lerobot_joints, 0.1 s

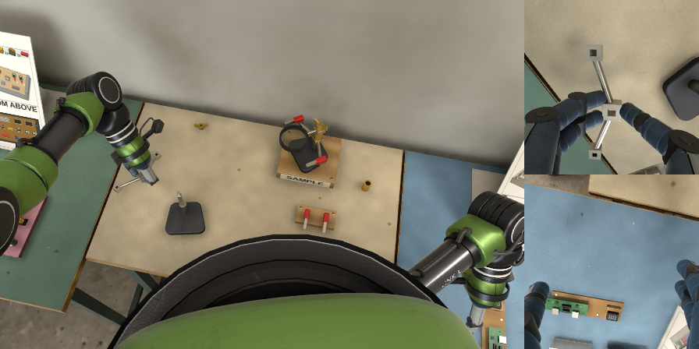R joints 60 12 80 -36 -110 -67, 240 -616 110, 0 0 -100, 100 0 0, 126, tips 0 -75 146, 12 74 147, -12 74 147. L joints -18 38 32 32 -94 53, 571 -2 76, 0 2 -100, -78 -63 -1, 14, tips 0 17 145, 12 -14 147, -12 -15 147. Torso joints 783. Base. Camera 101 -211 995, 44 -6 -90, -9 -100 2
{"right_j1.pos": 60.0, "right_j2.pos": 11.6, "right_j3.pos": 79.7, "right_j4.pos": -36.3, "right_j5.pos": -109.8, "right_j6.pos": -66.9, "right_grip.pos": 100, "right_thumb_x.pos": 0.0, "right_thumb_y.pos": -74.8, "right_thumb_z.pos": 145.6, "right_index_x.pos": 11.5, "right_index_y.pos": 73.6, "right_index_z.pos": 146.7, "right_middle_x.pos": -11.5, "right_middle_y.pos": 73.6, "right_middle_z.pos": 146.7, "left_j1.pos": -18.5, "left_j2.pos": 38.4, "left_j3.pos": 31.7, "left_j4.pos": 31.8, "left_j5.pos": -93.6, "left_j6.pos": 52.7, "left_grip.pos": 11, "left_thumb_x.pos": 0.0, "left_thumb_y.pos": 16.9, "left_thumb_z.pos": 145.3, "left_index_x.pos": 11.5, "left_index_y.pos": -14.2, "left_index_z.pos": 146.6, "left_middle_x.pos": -11.5, "left_middle_y.pos": -15.0, "left_middle_z.pos": 146.6, "t1.pos": 782.9, "forward.pos": 0.0, "left.pos": 0.0, "turn_left.pos": 0.0}

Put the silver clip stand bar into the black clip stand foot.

{"right_j1.pos": 60.1, "right_j2.pos": 11.5, "right_j3.pos": 79.9, "right_j4.pos": -36.2, "right_j5.pos": -109.8, "right_j6.pos": -67.0, "right_grip.pos": 100, "right_thumb_x.pos": 0.0, "right_thumb_y.pos": -74.8, "right_thumb_z.pos": 145.6, "right_index_x.pos": 11.5, "right_index_y.pos": 73.6, "right_index_z.pos": 146.8, "right_middle_x.pos": -11.5, "right_middle_y.pos": 73.6, "right_middle_z.pos": 146.8, "left_j1.pos": -22.1, "left_j2.pos": 41.9, "left_j3.pos": 29.3, "left_j4.pos": 20.8, "left_j5.pos": -105.7, "left_j6.pos": 32.5, "left_grip.pos": 0, "left_thumb_x.pos": 0.0, "left_thumb_y.pos": 8.1, "left_thumb_z.pos": 142.3, "left_index_x.pos": 11.5, "left_index_y.pos": -7.4, "left_index_z.pos": 144.4, "left_middle_x.pos": -11.5, "left_middle_y.pos": -7.1, "left_middle_z.pos": 143.7, "t1.pos": 782.9, "forward.pos": 0.0, "left.pos": -0.1, "turn_left.pos": 0.0}
